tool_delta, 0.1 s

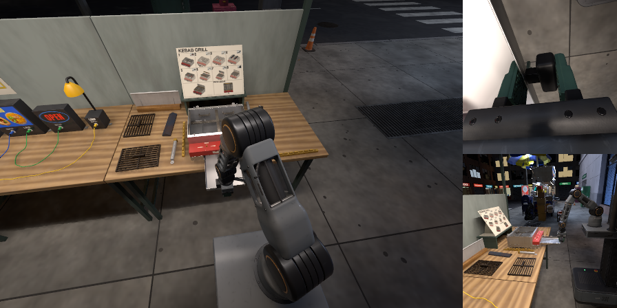R -23 770 410, 0 100 1, 14 1 -99, 38. Base. Head -8 50. Camera 802, 0 77 64, 100 0 0

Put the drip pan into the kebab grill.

R500494499502500499462 B500500500
